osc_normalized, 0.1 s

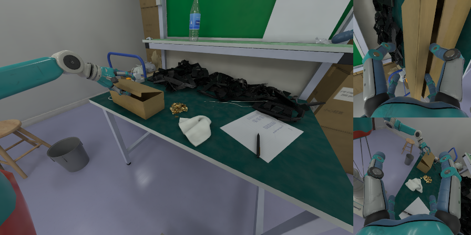R 445 -68 373, -22 91 -35, 93 9 -35, 126, tips 0 -73 123, 72 0 123, 0 72 123, -72 0 123. L 480 544 154, 82 -7 -56, -46 -67 -58, 89, tips 0 52 123, 51 0 123, 0 -51 123, -51 0 123. Camera 150 47 354, 68 44 -59, 54 -84 0

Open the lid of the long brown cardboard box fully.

[0.000, 0.000, 0.000, 0.000, 0.000, 0.000, -1.00, 0.000, 0.000, 0.000, 0.000, 0.000, 0.000, 0.000, 0.000, 0.000, 0.000, 0.000, 0.000, 0.029, -0.008, 0.100, -0.017, -0.028, 0.002, -0.42, 0.000, -0.001, 0.007, 0.000, 0.000, 0.000, 0.000, 0.000, 0.000, 0.000, 0.000, 0.000]
